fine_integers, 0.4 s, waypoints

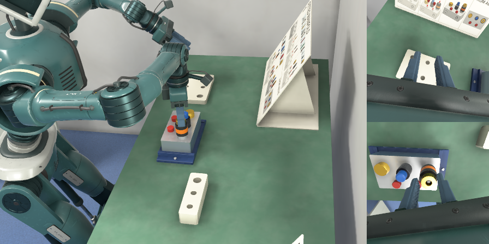R 434 -93 986, 0 0 -100, 2 -100 0, 34. L 469 274 1032, 76 -8 -64, -11 -99 0, 28. Base. Camera 460 -1264 1799, -1 82 -58, 100 -4 -8
43406,-9309,98596,-31405,-301,-17,3397,46899,27441,103192,28064,-1525,13055,2799,0,0,0

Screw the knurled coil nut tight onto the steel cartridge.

43415,-9329,98600,-28105,-14006,4,3397,46908,27394,103228,28066,-1526,13053,2754,-25,24,-1
